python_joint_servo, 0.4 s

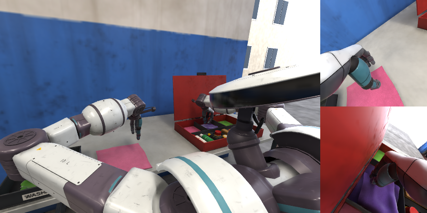R joints 131 51 -98 73 56 -92 108, 911 -544 874, 12 -2 -99, 11 -99 3, 0, tips 20 48 154, 29 63 155, 6 70 155. L joints 127 46 -83 111 62 -78 64, 785 115 932, 0 -4 -100, -100 6 0, 65, tips 21 -15 154, 30 -101 155, 6 -100 155. Torso joints 278. Base. Camera -59 343 1361, 87 -40 -28, -41 -91 2
right.servo_j([2.294, 0.884, -1.717, 1.274, 0.970, -1.610, 1.892])
right.gripper.move(0.000)
right.move_thumb(0.020, 0.048, 0.154)
right.move_index(0.029, 0.063, 0.155)
right.move_middle(0.006, 0.070, 0.155)
left.servo_j([2.221, 0.809, -1.444, 1.943, 1.075, -1.361, 1.115])
left.gripper.move(0.065)
left.move_thumb(0.021, -0.015, 0.154)
left.move_index(0.030, -0.101, 0.155)
left.move_middle(0.006, -0.100, 0.155)
torso.move(0.278)
base.move(0.000, 0.000, 0.000)

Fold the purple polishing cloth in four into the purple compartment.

right.servo_j([2.313, 0.879, -1.706, 1.251, 1.015, -1.621, 1.746])
right.gripper.move(0.023)
right.move_thumb(0.021, 0.035, 0.153)
right.move_index(0.029, 0.081, 0.155)
right.move_middle(0.006, 0.082, 0.154)
left.servo_j([2.221, 0.809, -1.444, 1.942, 1.075, -1.361, 1.114])
left.move_thumb(0.021, -0.014, 0.153)
left.move_middle(0.006, -0.101, 0.155)
